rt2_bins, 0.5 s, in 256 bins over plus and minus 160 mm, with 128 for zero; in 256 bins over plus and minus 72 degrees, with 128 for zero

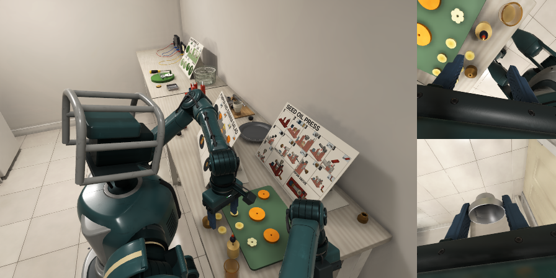R 400 -350 159, 0 -38 -93, 100 0 0, 50. L 282 -79 174, -1 0 -100, -94 -34 0, 72. Base. Camera 115 -548 785, 23 80 -55, 95 -31 -5

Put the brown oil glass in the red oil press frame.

0 128 128 128 128 128 128 153 119 68 112 128 127 98 89 128 128 128
